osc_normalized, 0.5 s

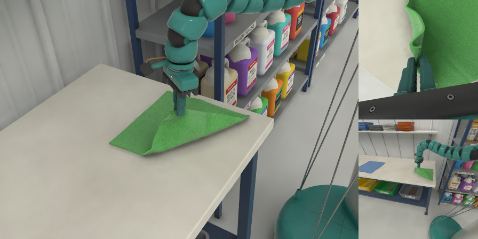R 685 78 126, 8 0 -100, 24 -97 2, 7. Camera 831 920 769, -13 -77 -62, -98 21 -5

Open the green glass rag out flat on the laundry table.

[-0.138, 0.557, -0.246, 0.037, -0.058, 0.327, 0.89]
